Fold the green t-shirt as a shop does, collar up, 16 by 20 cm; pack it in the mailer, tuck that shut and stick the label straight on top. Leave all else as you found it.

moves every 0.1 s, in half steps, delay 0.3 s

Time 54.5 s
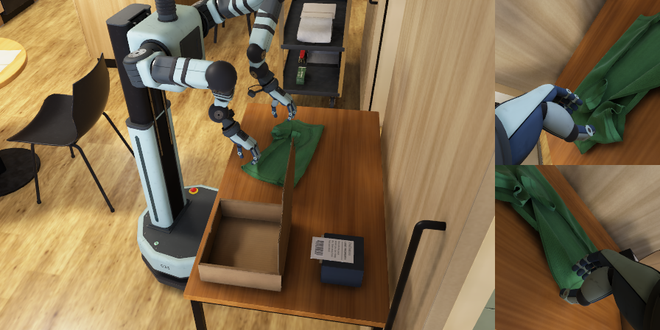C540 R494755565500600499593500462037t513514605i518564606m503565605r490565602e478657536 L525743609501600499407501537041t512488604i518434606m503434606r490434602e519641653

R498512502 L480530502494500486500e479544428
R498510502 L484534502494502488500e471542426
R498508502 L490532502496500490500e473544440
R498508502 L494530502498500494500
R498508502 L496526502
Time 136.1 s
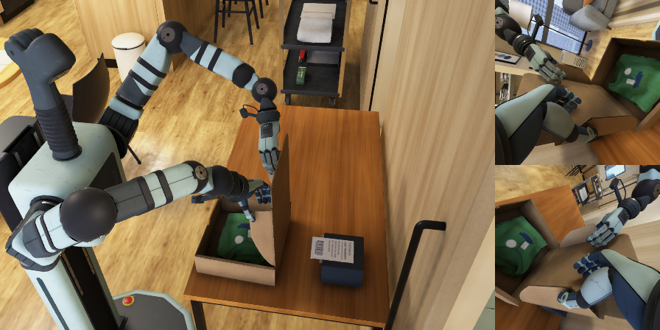C540 R502702452533594491534497594050t513508604i518570605m504570605r490571602e432635384 L514701492533594492524500597051t513493605i517430605m504429605r489429602e445632547

R502500510498492500500 L496500486
R500500510498492500500 L496500486
R500500506498494500500 Lt501492499
L496500494
hold
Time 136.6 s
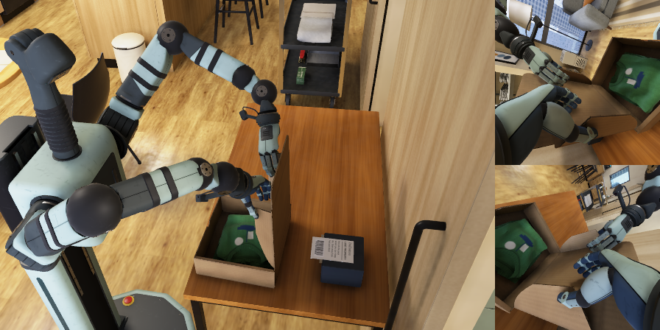C540 R503702454534594492527499596050t513508605i518570605m504570605r490571602e434635387 L514701489533594492524500597051t513493605i517430605m504429605r489429602e446632546

Rt500499499 Lt501497500
Rt500496499 Lt500504500
Lt500505501
Lt499505500
hold
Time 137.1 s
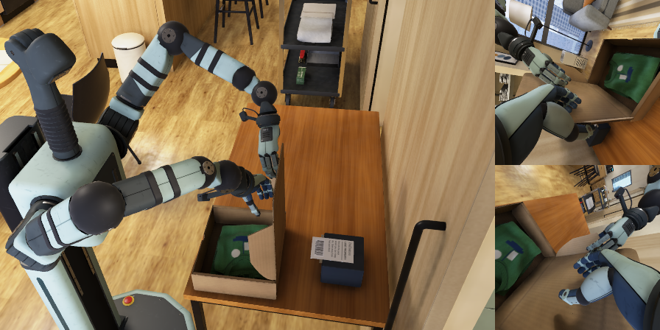C540 R504702455534594492524500597045t513513605i518570605m504570605r490571602e434635388 L514701488533594492525500597044t513486604i517430605m504429605r489429602e446632545

Lt500502500
hold
hold
R492494498502504500500t500503500i500497500m500498500r499498500 L490494506498496502500
R486488498504510498500t500506500i500495500m500495500r499495500 L482490514496494504500
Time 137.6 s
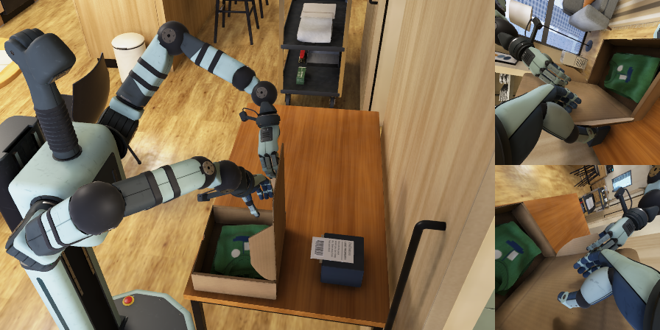C540 R504702455534594492524500597049t513509604i518570605m504570605r490571602e434635388 L514701488533594492525500597050t513492604i517430605m504429605r489429602e446632545

R482484498506512496500i500495500 L476486518494494504500
R482484498506510496500t500504500i500496500m500495500r500495500 L476486518494492504500
R486482496506510498500t500504500m500499500 L478488518494492506500
R488482496506512498500t499500500i500499500m500499500 L480488518494492506500t500499500
R486482498506514496500t500502500i500498500 L482488520494492506500
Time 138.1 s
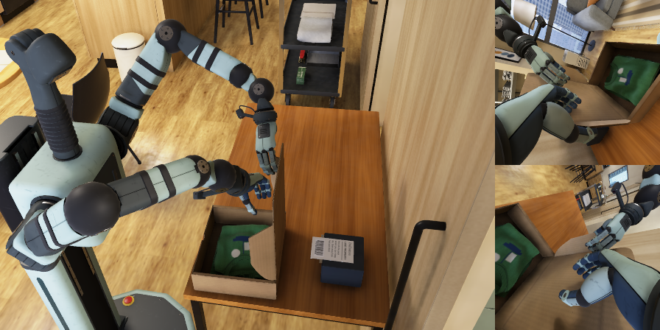C540 R502700455534594492530497595041t513513604i518566605m504566605r489567602e432634386 L511699491531594490522503598051t513493604i517430605m504429605r489429602e443631549

R486480498508514496500t500508499i500495499m500497500e490498488 L480488522494492506500
R488478498508514496500t500502500i500499500m499500500e492500488 L480488522494492506500
R492478498506514496500t500498500i500501500m499500500 L484488520494490506500
R494478498506514496500m500501500 L486488522492488508500
R496476498508516496500 L486488524488486510500
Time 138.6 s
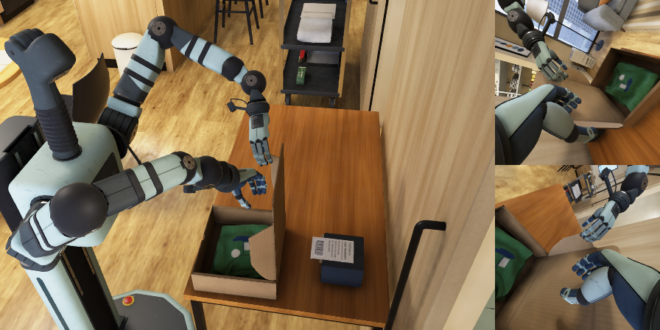C540 R499696455536593494541490591034t513517604i518562605m504564605r489564603e428632383 L506697497527595487513510599050t513492604i517430605m504429605r489429602e437632556

R496472500510518496500 L488488526486482512500
R496472502510520496500 L490488526484480514500
R496474502510518494500 L490488524484482512500
R496476502508516494500 L492492518486484512500e491552548
R498476500508516496500 L492492518488482512500e495586564
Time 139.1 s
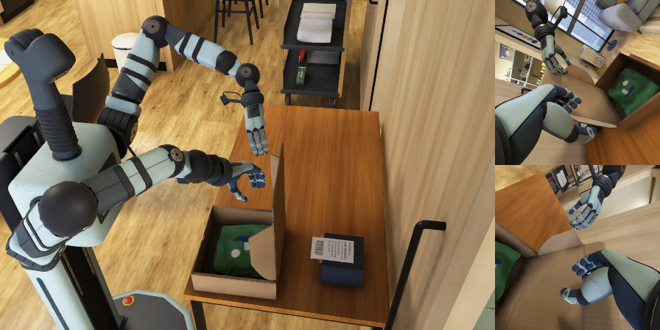C540 R498689455539592495553482583036t513515604i518563605m504564605r489564603e425630382 L502694503521596481499520598050t513492604i517430605m504429605r489429602e431635564

R498474504510518496500 L492490524486480514500e493584556
R498470504510520494500 L490488528484478516500e491574542
R496470502510520494500 L490490526484476516500e491566532
R494472502512522494500 L492494520482476516500e490562526
R496476500512524494500 L496498516482476516500e494556518
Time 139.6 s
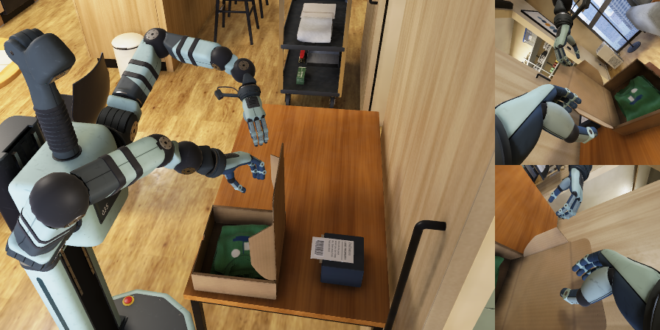C540 R498682456542591496565472570036t513515604i518563605m504564605r489564603e422626384 L501691510513594470479532592050t513492604i517430605m504429605r489429602e427652578

R500478500512524494500 L502500516482476516500e496552514
R504480500512522494500 L508502516482476516500e498546510
R508480500512522494500 L512504516482474518500e498542508
R512480500512524494500 L516506514480474518500e498534504
R514480502512524494500 L520506514480474516500e498528504
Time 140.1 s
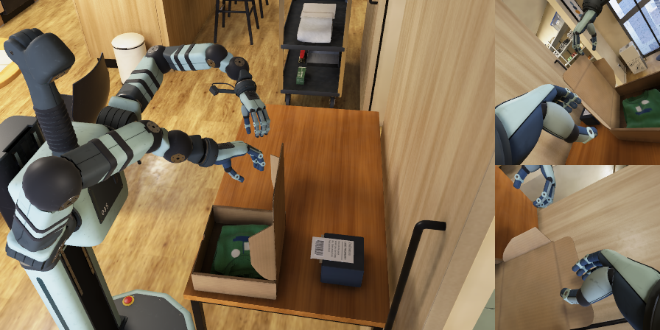C540 R498675457547588496577462552036t513515604i518563605m504564605r489564603e418622390 L500690515506590456453542578050t513492604i517430605m504429605r489429602e425669585

R514484502510524494500 L524506514482474516500e498518502
R516486500510524494500 L524508512480474516500e498516502
R516488500512524494500 L524506510480474516500e498514502
R516492500512522494500 L524508508482474516500
R514496498510520494500 L524508502482476516500
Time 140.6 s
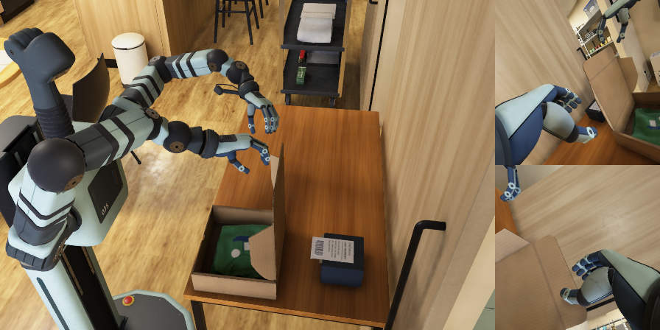C540 R502671458551586495583453529036t513515604i518563605m504564605r489564603e418620399 L506691519504581442429544556050t513492604i517430605m504429605r489429602e424678586

R514498498508518494500 L522510498480476516500
R516502498506514496500 L522512494482474516500
R518504498506512496500 L524512492482474514500
R518504496506512496500 L524514486482476514500
R516506496506512496500 L524514482482476516500
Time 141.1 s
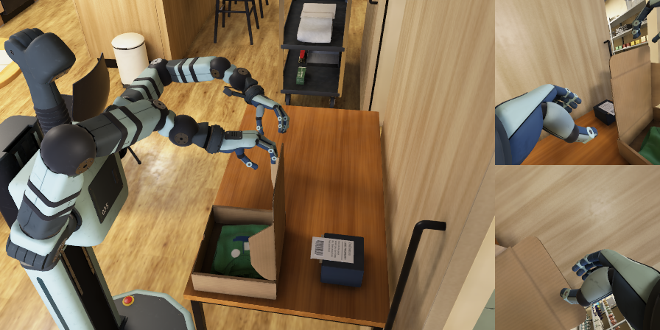C540 R507669458554584493584446507036t513515604i518563605m504564605r489564603e420620409 L513694521507570429412538529050t513492604i517430605m504429605r489429602e423681587

R514506496506512496500 L522514482482478516500
R510508496506512498500 L518514482484478514500
R506508498506510498500 L514510480484478512500
R502508498504506498500 L512508480484480512500
R502510496 L510510478488482512500
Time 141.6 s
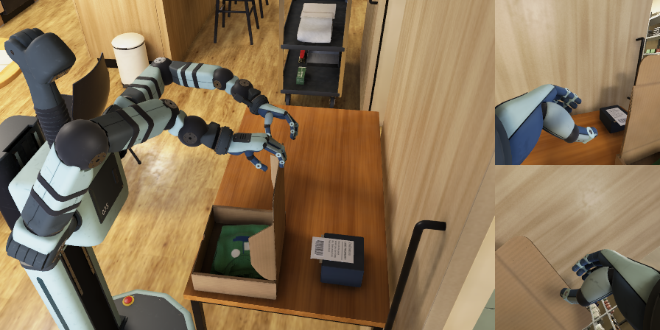C540 R512671458556582492582444494036t513515604i518563605m504564605r489564603e424622415 L521697517514558420403526502050t513492604i517430605m504429605r489429602e426679586

R500512496 L508508476490484510500
R500514498 L508506474490486508500
R498514498 L508506472490486508500
R498516498500502500500 L506506474490486508500
R498518498 L504504472490486508500
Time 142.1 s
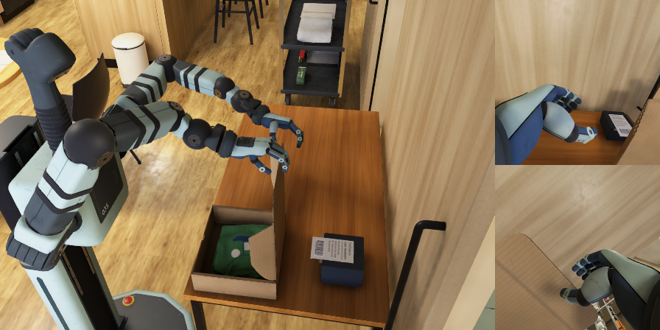C540 R514674457556582492581443488036t513515604i518563605m504564605r489564603e426624417 L525700511522550416402513482050t513492604i517430605m504429605r489429602e430675584

R498516498 L502504472490488508500
R498514498 L502502476492490506500
L500500486
hold
hold
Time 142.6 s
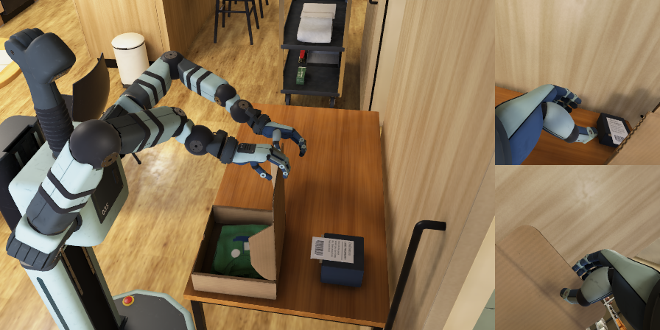C540 R515678457556582491581443488036t513515604i518563605m504564605r489564603e428625419 L527702504529543415405502469050t513492604i517430605m504429605r489429602e435671581

R496500498500498498500r500499500
R496500498t500504500i500496500m500496500r500495500
Rt500505500m500495500r500494500
Ri500496500r500494500
R496500498t500504500i500496500m500495500r500494500
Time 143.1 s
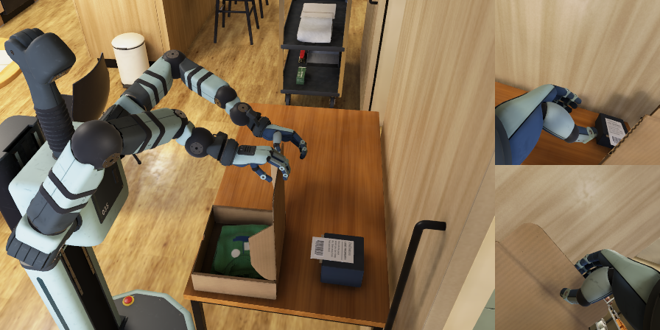C540 R514680458557582491581443488036t513515604i518563605m504564605r489564603e428625419 L528702502530542415406500467050t513492604i517430605m504429605r489429602e437670580

Ri500496500m500495500r500494500
Rt500503500i500496500r500494500
R496500498t500503500i500496500m500495500r500494500
Rt500503500i500496500m500495500r500494500
Rt500504500i500496500m500495500r500494500
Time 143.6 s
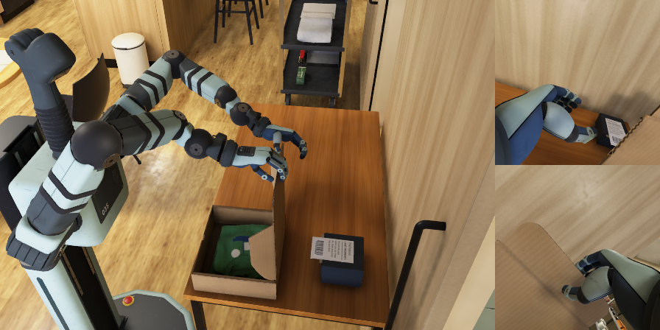C540 R514680457557582491581442488023t513521604i518557605m504557605r489555603e428625419 L528702502530543415406500467050t513492604i517430605m504429605r489429602e437670580

R496500498i500496500m500495500r500494499
Rt500504500i500496500m500495500r500494499
Rt500504500i500495500m500495500
Rt500504500i500495500m500495500r500499500
R496500498500500496500t500499500i500495500m500495500
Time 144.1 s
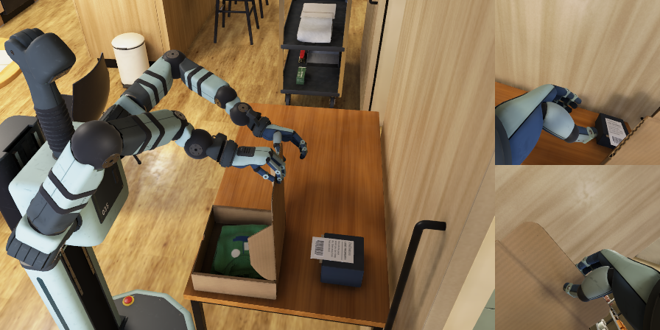C540 R514680457557582491581442488012t513525604i518551605m504550605r489546603e428625419 L528702502530543415406500467050t513492604i517430605m504429605r489429602e437670580

R494500498500500490500i500495500
R490500498498500482500t500504499i500499499m500500499r501498499
R486502500496502474500t500510498i500497498m500500499
R482504500495502470500t501515496i499495497m500499499e507514542
R482504500496500472500t501513496m500498499r500498499e515520534
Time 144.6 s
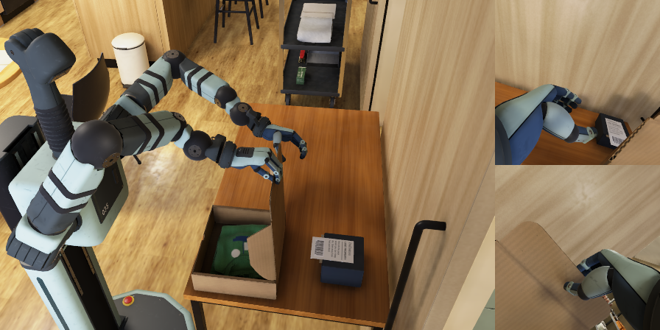C540 R514680457560580491579440489005t513526605i518546606m504542605r489544602e428625420 L528702502530543415406500467050t513492604i517430605m504429605r489429602e437670580

R488502500498498482500t501511496e512516522
R494500500500500492500m500497498e506508510
Rt501511497r501497499
hold
hold
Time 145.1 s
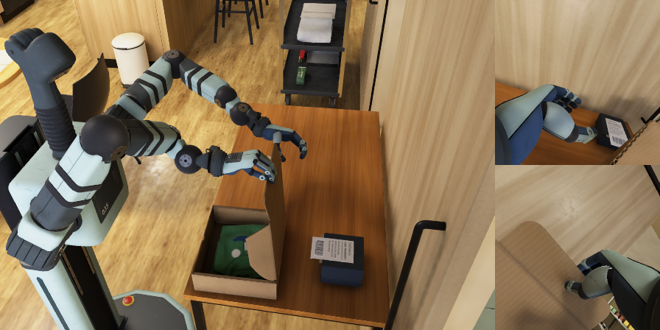C540 R511681458575565489564424491003t513529604i517546605m504543605r489544602e429628427 L528702503530542415406500467050t513492604i517430605m504429605r489429602e437670580

R498498496 L498498496
R500498494 L500498494 B499501500
R504498492 L504498492 B497503500
R506498490 L506498490 B495504500
R506498488 L506498488 B494505500
R508498484 L508498486 B493506500
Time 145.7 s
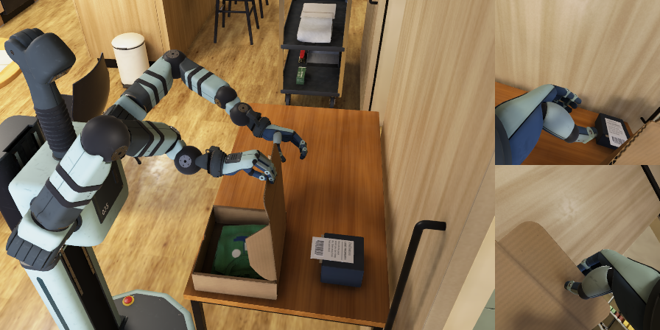C540 R511681458576564489564423491003t513529604i517546605m503543605r490544603e430628428 L528702502530543415406500467050t513492604i517430605m504429605r489429602e437669580

R512500480 L512498482 B491507500
R514500478 L514498480 B490508500
R514498478 L514498478 B490509500
R516498476 L516498478 B489509500
R518500476 L518498476 B488509500
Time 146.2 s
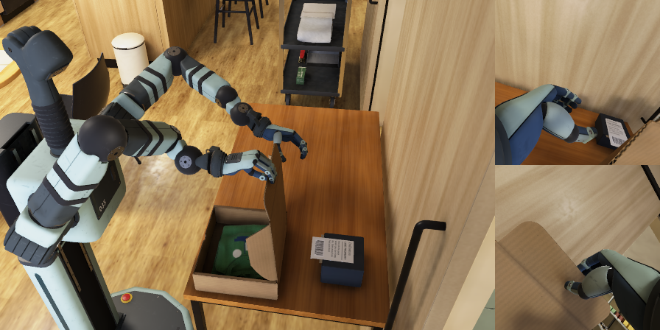C540 R511681458576564489563423491003t513529604i517546605m503543605r490544603e428629428 L528702502530543415406500467050t513492604i517430605m504429605r489429602e438667580

R516500474 L518498474 B488510500
R516500474 L516496474 B488510500
R518500474 L518498478 B488510500
R518500474 L518498476 B488510500
R516500476 L516498476 B489509500
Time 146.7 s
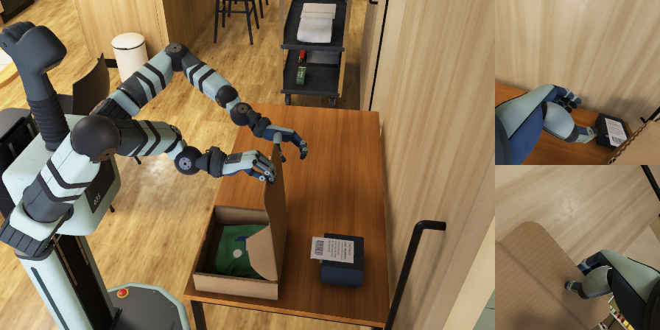C540 R511681458576564489563423491003t513529604i517546605m503543605r490544603e424629429 L528702502530543414406500467050t513492604i517430605m504429605r489429602e440663580

R516500478 L516498478 B489509500
R514500478 L514498478 B490508500
R512500482 L512500482 B491507500
R510500484 L510498486 B493506501
R508500486 L508498486 B494505500
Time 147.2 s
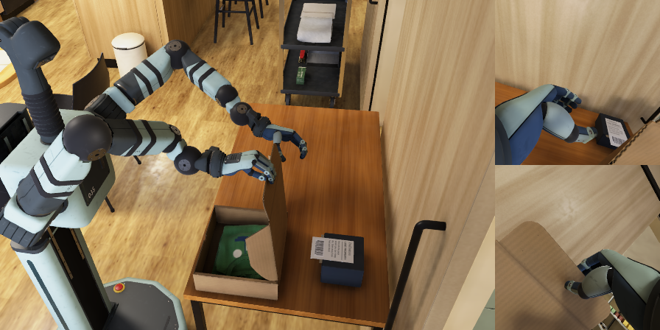C540 R511681458576564489563423491003t513529604i517546605m503543605r490544603e419629430 L528702502530543414406500467050t513492604i517430605m504429605r489429602e440661580

R506500490 L506498490 B495504500
R504500492t502510497r500496498 L504498492 B497503500
L500498494 B498502500
R500500496
hold
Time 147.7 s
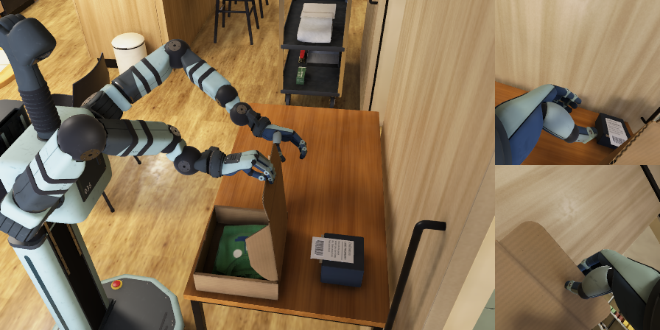C540 R511681458576564489563423491003t513529604i517546605m503543605r490544603e417629431 L528702502530543415406500467050t513492604i517430605m504429605r489429602e440661580

hold
hold
R482500500
R470502501500502496500
R472504500500502494500i500496499
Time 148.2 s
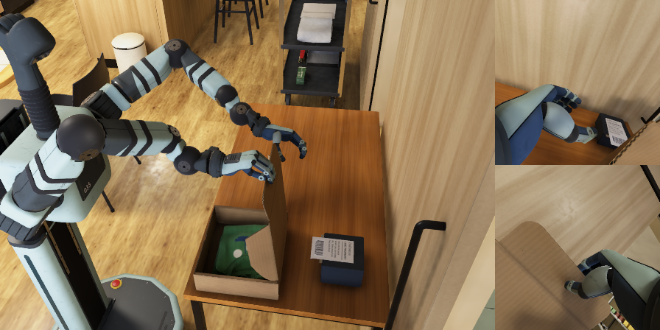C540 R511681458576564489563423491003t513529604i517545605m503543605r489544602e416629431 L527702503530543415406500467050t513492604i517430605m504429605r489429602e440660580

R480504500500502494500
R486506500498500494500
R488506500498500494500
R488508500
R490510500500500496500
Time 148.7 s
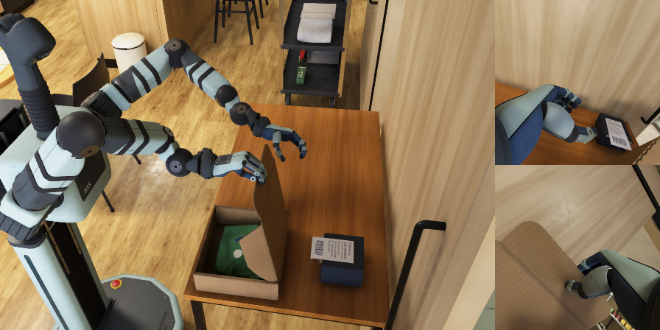C540 R505682459578562488561421490002t513529604i517545605m503543605r489544602e416629433 L527702503530543415406500467050t513492604i517430605m504429605r489429602e440660580

R492512500
R492514498
R494514498
R494516498
R494518498
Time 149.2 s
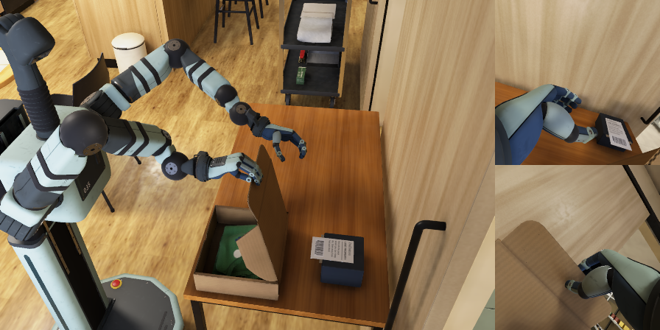C540 R503683459580559488558419491001t513530604i517545605m503543605r489544602e417630435 L527702503530543415406500467050t513492604i517430605m504429605r489429602e440660580

R496520498
R498520498
R498520498
R500520498t501505499m501495498r501494497
R500520498e506510520
